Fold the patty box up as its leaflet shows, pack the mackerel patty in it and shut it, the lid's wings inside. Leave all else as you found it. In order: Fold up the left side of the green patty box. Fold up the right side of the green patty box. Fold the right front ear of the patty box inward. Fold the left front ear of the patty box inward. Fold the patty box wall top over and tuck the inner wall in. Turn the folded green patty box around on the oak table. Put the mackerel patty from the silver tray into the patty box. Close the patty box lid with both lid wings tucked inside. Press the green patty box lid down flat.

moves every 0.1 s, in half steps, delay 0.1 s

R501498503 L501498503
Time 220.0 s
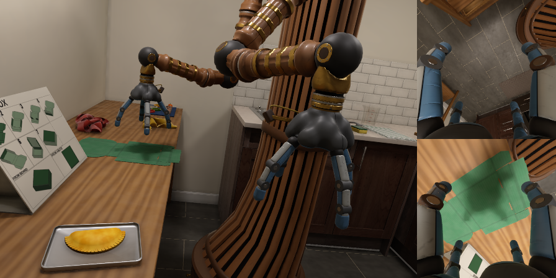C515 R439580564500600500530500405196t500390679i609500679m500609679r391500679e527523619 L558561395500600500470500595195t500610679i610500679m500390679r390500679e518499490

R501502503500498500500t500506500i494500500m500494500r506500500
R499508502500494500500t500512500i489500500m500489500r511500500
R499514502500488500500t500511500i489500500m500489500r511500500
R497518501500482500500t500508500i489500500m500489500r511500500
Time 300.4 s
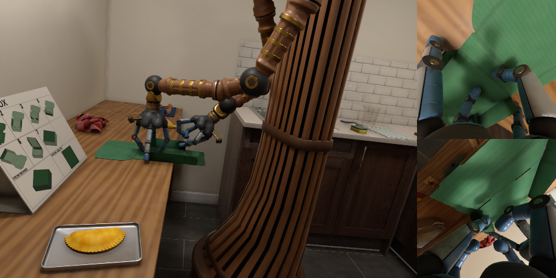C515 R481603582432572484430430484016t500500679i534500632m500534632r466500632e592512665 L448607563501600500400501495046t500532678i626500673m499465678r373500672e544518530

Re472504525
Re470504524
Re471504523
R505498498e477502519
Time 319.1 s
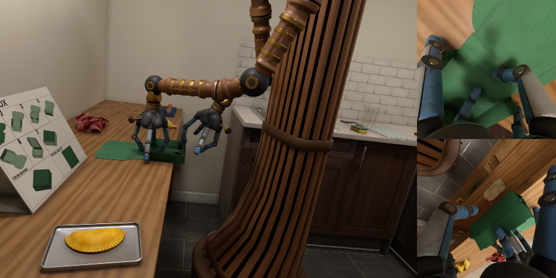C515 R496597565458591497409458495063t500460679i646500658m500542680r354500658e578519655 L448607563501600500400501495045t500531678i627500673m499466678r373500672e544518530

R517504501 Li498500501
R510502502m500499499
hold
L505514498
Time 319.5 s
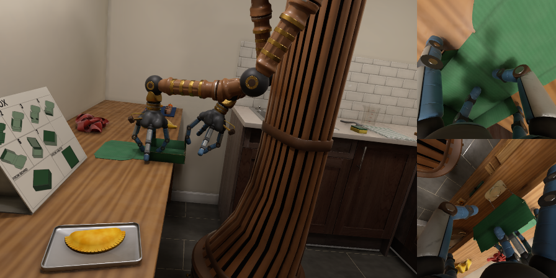C515 R499597565458591497410458495061t500460679i646500658m500540679r354500658e580518657 L448607563501600500400501495045t500531678i625500673m499466678r373500672e545518530

hold
hold
Li504500497r495500497
hold
Li504500497r495500497
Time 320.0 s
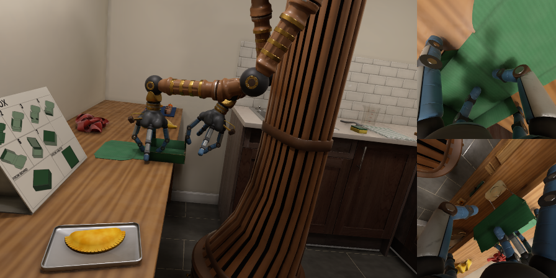C515 R499597565458591497410458495060t500460679i646500658m500540679r354500658e580518657 L448607563501600500400501495045t500531678i626500672m499466678r371500671e544518530

Lr496500497
hold
Lr496500497
hold
Rm500500501
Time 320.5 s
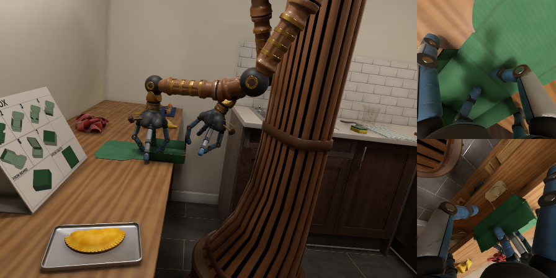C515 R499597565458591497410458495060t500460679i646500658m500540679r354500658e580518657 L448607563501600500400501495045t500531678i629500670m499466678r369500670e544518530

hold
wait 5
Rm499500499 L505512498
hold
hold
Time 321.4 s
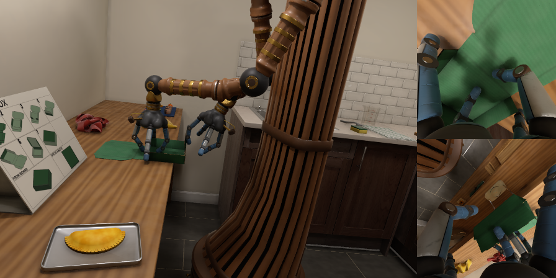C515 R499597565458591497410458495060t500460679i646500658m500539679r354500658e580518657 L448607563501600500400501495045t500531678i629500670m499466678r367500668e544518530

Rm500501500
L507514499
hold
hold
Li503500497r495500496
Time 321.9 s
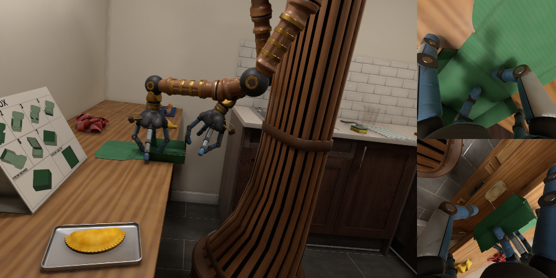C515 R499597565458591497409458495060t500460679i646500658m500539678r354500658e580518657 L448607563501600500400501495045t500531678i630500670m499466678r367500668e545518530

Li489500506r499500499
Li490500505
Rm501502501 Li489500506
Li491500504r496500497
Li489500505
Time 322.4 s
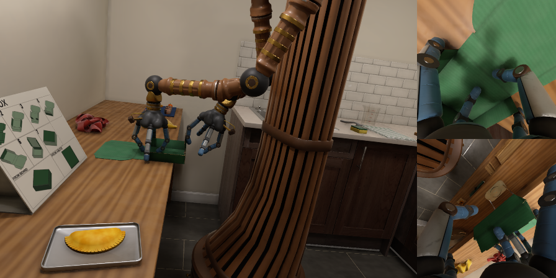C515 R499597565458591497409458495060t500460679i646500658m500540679r354500658e580518657 L448607563501600500400501495045t500531678i621500674m499466678r370500670e545518530

Li488500505
Li489500504r497500498
hold
hold
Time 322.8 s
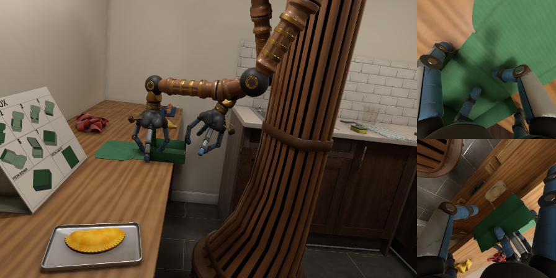C515 R499597565458591497409458495061t500460679i646500658m500540679r354500658e580518657 L448607563501600500400501495045t500531678i609500679m499466678r367500669e544518530

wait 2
Lr496500496
Rm500501500 Lr502500502
Rm500500499 Lr501500501
Rm500500499
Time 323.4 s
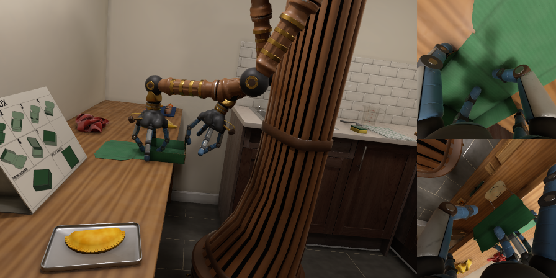C515 R499597565458591497409458495061t500460679i646500658m500540679r354500658e580518657 L448607563501600500400501495045t500531678i608500679m499466678r367500668e544518530

Lr503500502
Rm500501501
hold
Lr503500501
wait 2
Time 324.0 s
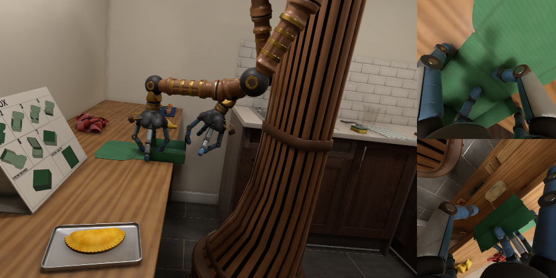C515 R499597565458591497409458495061t500460679i646500658m500540679r354500658e580518657 L448607563501600500400501495045t500531678i607500679m499466678r372500671e544518530

hold
hold
hold
hold
hold
hold
Rm500499500
hold
hold
hold
hold
Rm500501500
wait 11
Rm499501500
hold
hold
Rm500502500
hold
hold
Rm500501501
Li497500501r511500506
Li495500501
hold
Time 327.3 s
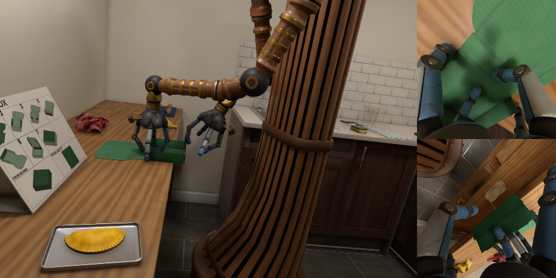C515 R499597565458591497410458495061t500460679i646500658m500541679r354500658e580518657 L448607563501600500400501495045t500531678i607500679m499466678r377500674e544518530

Lr506500502
Rm501500500 Li497500501
hold
hold
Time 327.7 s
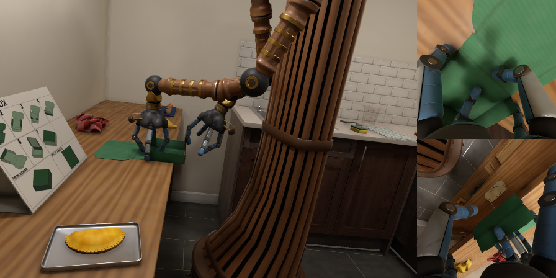C515 R499597565458591497410458495061t500460679i646500658m500541679r354500658e580518657 L448607563501600500400501495045t500531678i605500680m499466678r384500677e545518530

Rm501499500
hold
hold
hold
Rm500500499
hold
hold
Rm499501500
hold
hold
Rm500501501
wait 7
Lr504500501
Lr505500502
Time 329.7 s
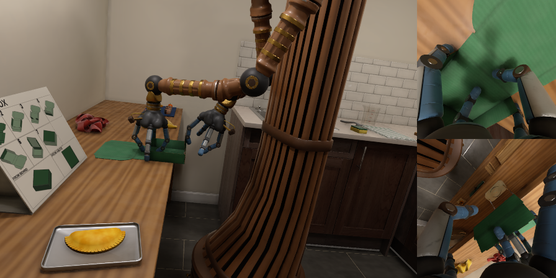C515 R499597565458591497409458495060t500460679i646500658m500540679r354500658e580518657 L448607563501600500400501495045t500531678i605500680m499466678r385500677e545518530

hold
Lr503500501
hold
hold
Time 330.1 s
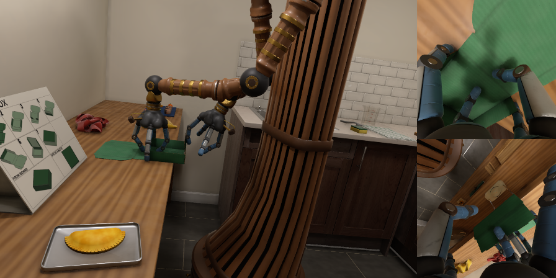C515 R499597565458591497409458495060t500460679i646500658m500540679r354500658e580518657 L448607563501600500400501495045t500531678i605500680m499466678r389500678e545518530

hold
Rm499501500
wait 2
R500498500t500507499m500494500
R496496500t500512499m500489500
R493496501t500513500m500488500
R490496502498500499500t500502499m500496498
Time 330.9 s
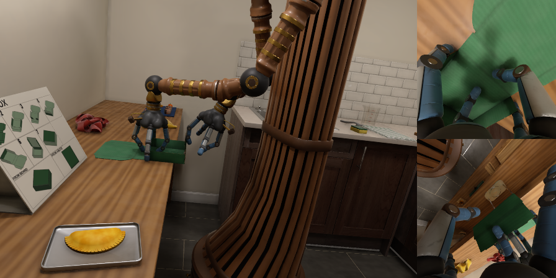C515 R499597565458591497410458495045t500469679i646500658m500533679r354500658e580518656 L448607563501600500400501495045t500531678i605500680m499466678r390500678e545518530

R490494502t500509496i497500502m500486494r503500502
R492494503498500499500t500516492i493500506m500477488r507500506
R492494503t500520490i492500506m500473485r508500506
R492494503498500499500i492500506m500481489r508500506e494500504
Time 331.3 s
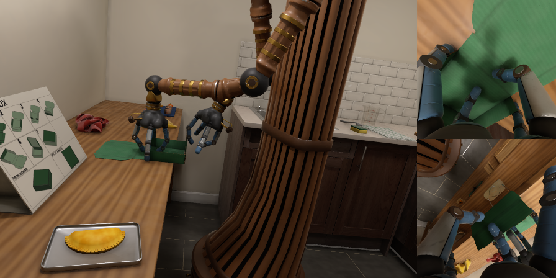C515 R496596566458591496409458496011t500483673i642500661m500513671r358500661e580518656 L448607563501600500400501495045t500531678i605500680m499466678r390500678e545518530

R492494503t500503499i492500506m500496499r508500506
R490496502498500499500t500485509i507500495m500521513r493500495
R490496502496500498500i511500491m500527515r489500492
R490496502496500498500m500528514
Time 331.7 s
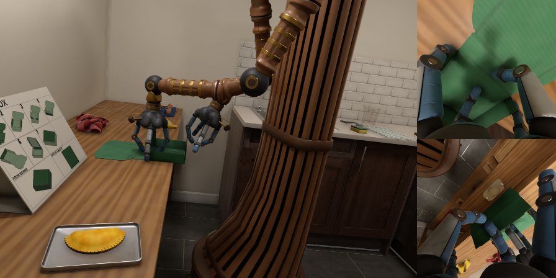C515 R494595566459591494409459497022t500478677i643500661m500519676r358500661e579518657 L448607563501600500400501495045t500531678i605500680m499466678r390500678e545518530

R490496502496500498500t500495503m500519508
R490496502t500499501i504500496m500512505
R490496502496500500500m500510503
R488498504494502500500i503500497m500507502
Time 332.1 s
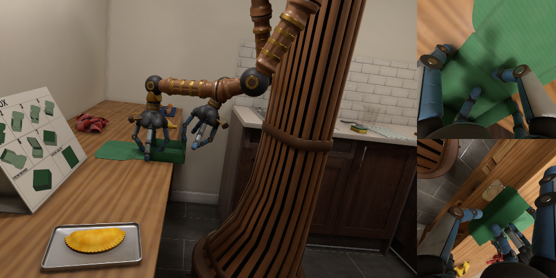C515 R492594567460591492409460497038t500474680i643500661m500531682r354500658e579518657 L448607563501600500400501495045t500531678i605500680m499466678r390500678e545518530

R488500504494500498500m500506501
R488502504494500498500m500505501
R489504506494500500500i503500497m499504501
R489504506494500500500m499503501
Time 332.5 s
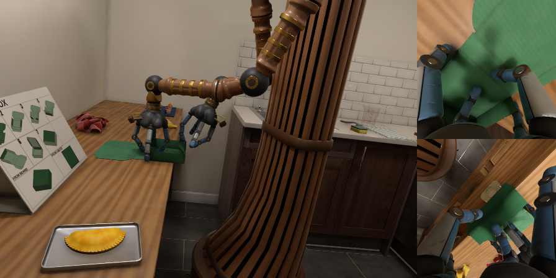C515 R490594568461591488408461499037t500474679i642500661m501530680r354500657e580518658 L448607563501600500400501495045t500531678i605500680m499466678r390500678e545518530

R489506506494500498500i503500497
R490506504494500498500i503500497m498502501
R491506505494500500500i503500497m498502501 Lr501500500
R492508508494500500500i503500497m498501501
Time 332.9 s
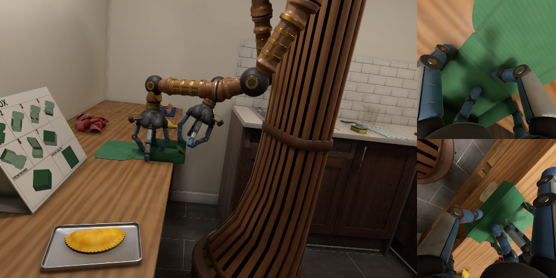C515 R488595568462591484407462501035t500474679i640500663m501529680r354500657e580518659 L448607563501600500400501495045t500531678i605500680m499466678r390500678e545518530

R492508508494500498500i507500494m497501501
R492508508494500498500
R493510506494500498500i508500493m497501501
R496510505494500498500i503500497m497501501
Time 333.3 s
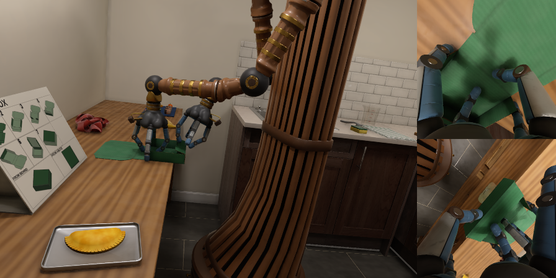C515 R486597570464591479407463503034t500474679i645500658m500528680r354500657e581517660 L448607563501600500400501495045t500531678i605500680m499466678r391500678e545518530

R496508505493500497500m498500500
R496508505494500498500m498500500
R497508503497498497500m498500500
R498508499500498496500m498500500
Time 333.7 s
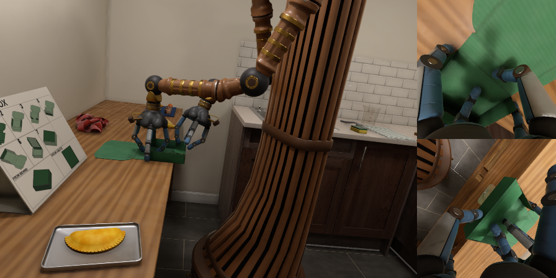C515 R485599571465591476406465504034t500474679i646500658m500527680r354500657e581517660 L448607563501600500400501495045t500531678i605500680m499466678r391500678e545518530

R496510498500500496500m498500500
R496512498500500494500m499500500
R498514499501498492500
R500512500501498492500m500499500
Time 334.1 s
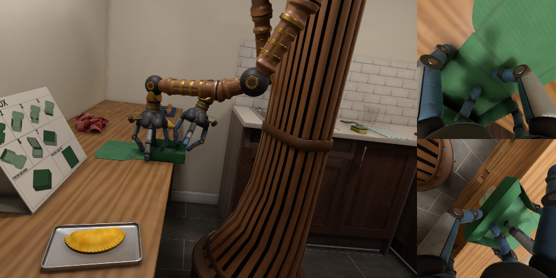C515 R484601571470592476405470503033t500474679i646500657m499526679r354500657e579518659 L448607563501600500400501495045t500531678i605500680m499466678r391500678e545518530

R498510499500498494500
R500510500499498491500
R504512502499498491500m501500500
R504510500500498494500
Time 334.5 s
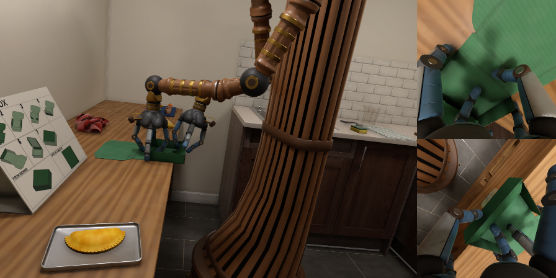C515 R484603571475594475403475502032t500474679i646500657m499526679r354500657e577519658 L448607563501600500400501495045t500531678i605500680m499466678r391500678e545518530

hold
hold
R500502500500500496500t500503500
R500502500501498492500t500506500
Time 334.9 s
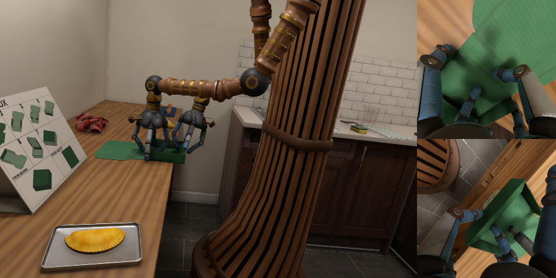C515 R484604571477594475403477501033t500474679i646500657m500527679r354500657e576519657 L448607563501600500400501495045t500531678i605500680m499466678r391500678e545518530

R500504500501498492500t500501499m500498499
R503504499499498491500t500504497i498500502m500490496r502500502
R502504501500498489500i495500505m500491496r505500504
R502504501502498490500t500504498i493500506m500491496r507500506
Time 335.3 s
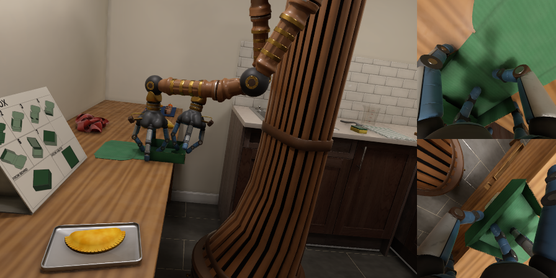C515 R484605571484595475401483499027t500479677i645500658m500525679r355500658e574520656 L448607563501600500400501495045t500531678i605500680m499466678r391500678e545518530

Rt500503499i495500504m500491496r507500505
Rt500503499i497500502m500491496r506500505
Rt500503498i496500503m500490495r505500504
Rt500504498i495500504m500489495r504500503
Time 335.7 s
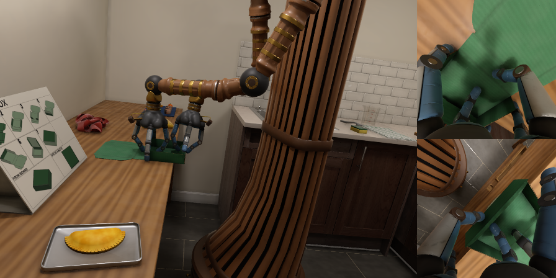C515 R484605571487596476401486499022t500481677i639500663m500522678r363500665e572521654 L448607563501600500400501495045t500531678i605500680m499466678r391500678e545518530

Rt500505498i494500504r504500503
Rt500506497m499492496r504500502
Rt500507497i497500502m499491496r504500502
R500500500500498496500t500507496i496500502m499490495r504500502
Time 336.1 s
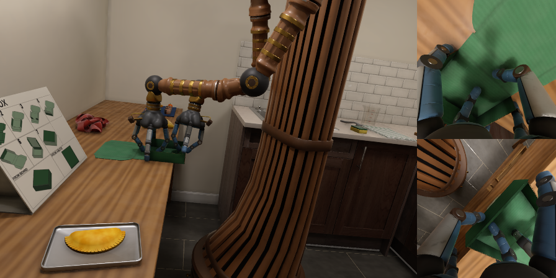C515 R484605571487596476401486499017t500482676i632500668m500518676r368500668e572521654 L448607563501600500400501495045t500531678i605500680m499466678r391500678e545518530

R502500501499498491500t500508496i495500503m499490495r504500502
R502500501500498489500t500508496i494500504m500489495r505500503
R504498500500496489500t500509495i494500504m500489495r505500503
Rt500509495i494500504m500489494r505500503
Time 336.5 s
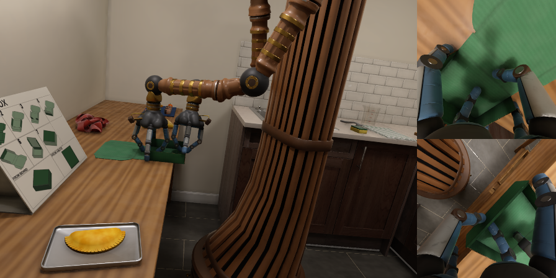C515 R485606571494597476400493497011t500485675i627500671m500515675r373500671e570522653 L448607563501600500400501495045t500531678i605500680m499466678r391500678e545518530

Rt500510495i494500503m500487493r506500503
R504500502501500498500r507500504
Ri496500502r506500503
Ri495500502
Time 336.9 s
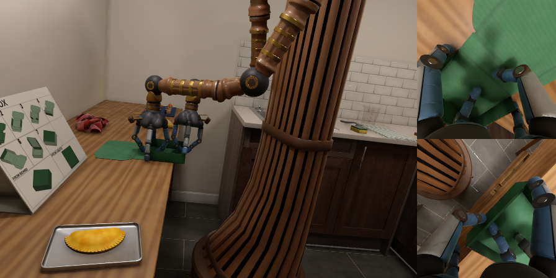C515 R485606571496597475400495496010t500487675i621500675m500516676r381500676e569522652 L448607563501600500400501495045t500531678i605500680m499466678r391500678e545518530

Rm500486492r503500501
Rr502500501
Rm500486493
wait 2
Rt500510494i497500502
Rt500515490m500479487
R504502502t500516490m500478486
Rt500516489m500477485
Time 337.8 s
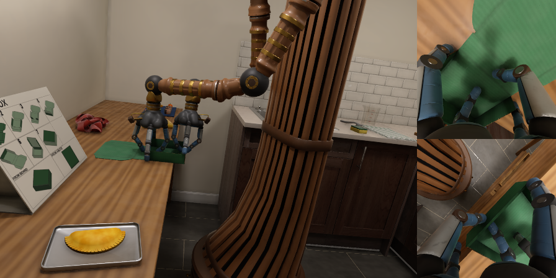C515 R485606571496597475400495496009t500487675i619500676m500515676r384500677e569522652 L448607563501600500400501495045t500531678i605500680m499466678r391500678e545518530

hold
hold
Rt500516490
hold
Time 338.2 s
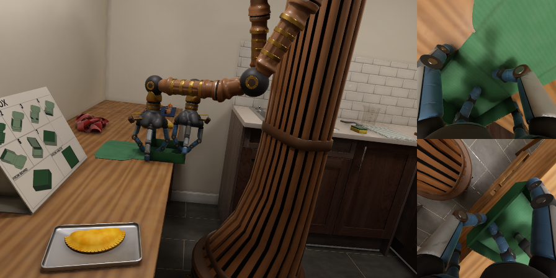C515 R485606571496597475400495496008t500487675i619500676m500515676r384500677e569522652 L448607563501600500400501495045t500531678i605500680m499466678r391500678e545518530

hold
R500500500500500500500
hold
hold
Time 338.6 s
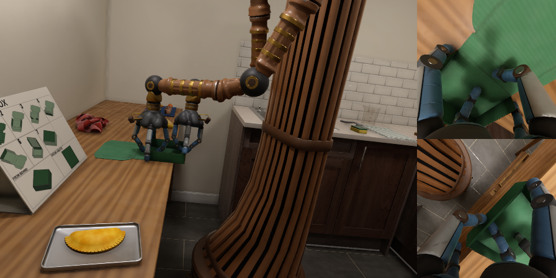C515 R485606571496597474400495496008t500487676i618500676m500515676r384500677e570522652 L448607563501600500400501495045t500531678i605500680m499466678r391500678e545518530

hold
R502500501500500500500
Rt500517489m500478487
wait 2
R501500498t500512493i499500500m500484491
Rt500504498m500495498
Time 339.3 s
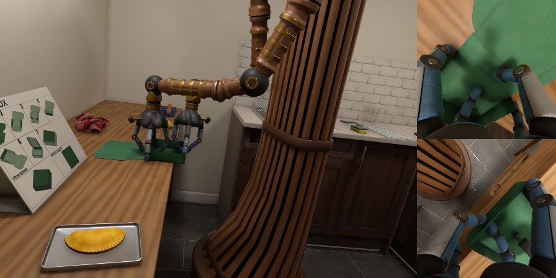C515 R485605571496597474400495496009t500487676i618500676m500515677r384500677e570522652 L448607563501600500400501495045t500531678i605500680m499466678r391500678e545518530

Rt500499500i501500500m500501500
Rm500501500
Rt500499499m500502499
Ri499500500
hold
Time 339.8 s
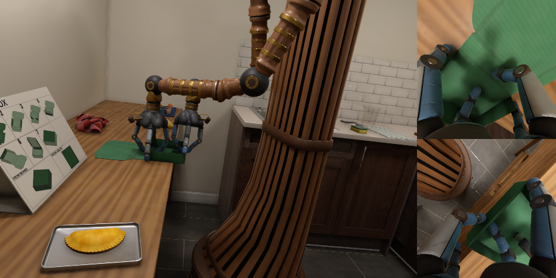C515 R485605571496597474400495496014t500484676i619500676m500517676r384500677e570522652 L448607563501600500400501495045t500531678i605500680m499466678r391500678e545518530

hold
hold
R501504498497500497500
R499506497494498493500
